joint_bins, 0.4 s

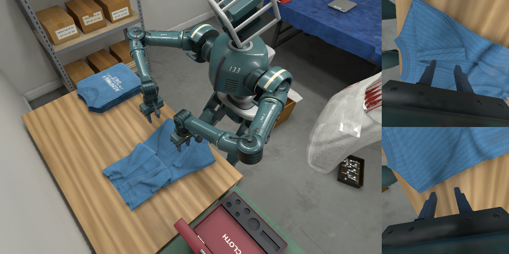R joints 95 47 -107 115 -93 77 -21, 402 -179 912, 1 0 -100, 100 -1 1, 40. L joints 91 25 -102 108 -93 78 -7, 397 52 910, 1 -1 -100, 100 0 1, 41. Torso joints 402. Base. Camera 771 539 1871, -40 -46 -80, -76 65 0

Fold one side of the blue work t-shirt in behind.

128 128 128 128 128 128 128 93 128 128 128 128 128 128 128 95 128 94 128 128
